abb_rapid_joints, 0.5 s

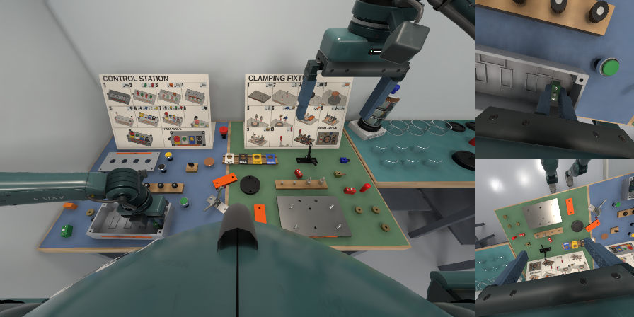R joints 97 44 -65 113 -73 115 -106, 377 -177 1241, 0 0 -100, 0 100 0, 110. L joints 76 63 -115 125 -119 65 69, 308 253 890, 0 0 -100, -2 -100 0, 15. Torso joints 507. Base. Head 0 50. Camera 106 0 1430, 64 0 -77, 0 -100 0
T_ROB_R: MoveAbsJ [96.5,43.7,-65.0,112.7,-73.0,114.9,-106.1], vmax, fine, tool0;
T_ROB_R: g_MoveTo 110.0;
T_ROB_L: MoveAbsJ [76.1,62.9,-114.8,124.8,-118.8,64.7,69.1], vmax, fine, tool0;
T_ROB_L: g_MoveTo 14.8;
Set_torso [506.7];
Set_base [0.0,0.0,0.0];
Set_head [0.0,50.1];

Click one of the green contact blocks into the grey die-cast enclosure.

T_ROB_R: MoveAbsJ [96.6,43.6,-65.0,112.5,-73.0,115.0,-106.2], vmax, fine, tool0;
T_ROB_L: MoveAbsJ [75.2,62.5,-114.7,123.9,-119.2,64.0,69.4], vmax, fine, tool0;
T_ROB_L: g_MoveTo 0.0;
Set_base [-0.1,0.0,0.0];
Set_head [-0.1,50.0];
